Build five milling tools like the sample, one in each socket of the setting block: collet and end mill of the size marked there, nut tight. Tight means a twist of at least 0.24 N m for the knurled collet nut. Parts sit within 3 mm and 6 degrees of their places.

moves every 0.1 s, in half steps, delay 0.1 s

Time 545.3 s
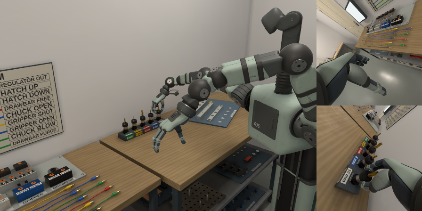C520 R497655650499600500410500456027t512520604i520560605m505559605r492534554e566590618 L509605446501600500594499533081t513510603i518411604m503411605r489410602e601536443

R502496496500578500500t504526491i498485496m500487495
R503496498500596500500t504521493i499488497m500489496r500500498
R503494498502610499500t504515496i499492498m500492498r500500498
R503496498502614499500t503511498i499494499m500495499r500500498
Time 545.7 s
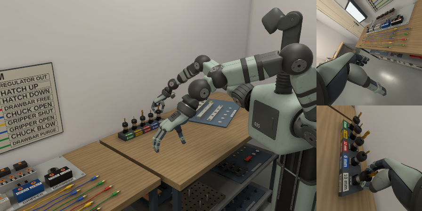C520 R497655650500600500401500514026t511520604i520559605m505558605r492534551e559570607 L509605446501600500594499533081t513510603i518411604m503411605r489410602e601536443

R503496498502618499500t503507498i499496499m500496499r500500498
R502496499502620499500t502505499i500497499m500497499r500501498
R501496497501620497500t502504500i500497500m500498500
R501496497501620497500t501506499m500497499r500501500
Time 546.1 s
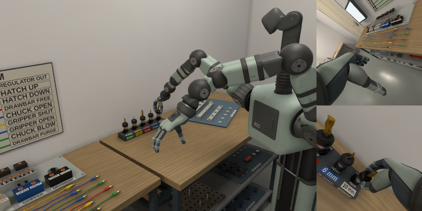C520 R497655650501600500453500588028t512518604i520560605m505559605r492534548e549562589 L509605446501600500594499533081t513510603i518411604m503411605r489410602e601536443

R501496497502618499500t502510498i499495499m500496499r500501500
R501496497502618499500t502508498i499496499r500501499
R502496499502614499500t502506499i499497499m500498499
R502498499502600499500r500500501
